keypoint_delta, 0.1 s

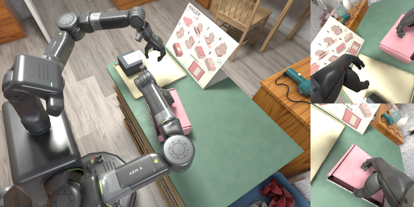R 19 782 506, -20 98 -5, 94 20 27, 70, tips 15 4 125, 23 88 125, 6 88 125, -10 40 63, -21 39 57. L -11 700 749, -18 98 0, -98 -18 5, 45, tips 15 -18 124, 24 -78 126, 7 -78 125, -10 -41 66, -21 -39 59. Base. Camera 876, 0 84 55, 100 0 0

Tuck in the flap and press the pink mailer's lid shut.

R501507500493497498501502500t500499500i501504500m501502501r500500502l500500501 L476510559496495474474499500t501493499i500506500m500505499r500500499l500500499 B500500500
